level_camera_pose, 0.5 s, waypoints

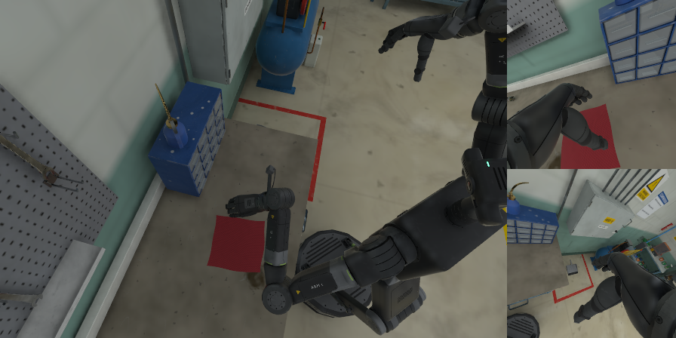R 385 451 556, 0 100 0, -51 0 86, 96, tips 15 -12 123, 21 106 124, 4 106 125, -13 107 122, -28 104 102. L 1 969 374, -5 97 24, 100 3 10, 90, tips 15 6 124, 21 -99 126, 4 -99 125, -13 -100 122, -28 -99 105. Camera 1169, 3 88 48, 100 -4 0
R596613389500600500449500586096t500500500i500500500m500500500r500500500l500500500 L500742343495597524600503510090t500500500i500500500m500500500r500500500l500500500

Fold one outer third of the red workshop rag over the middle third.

L518762337499600501600501507091i500501500m500501500
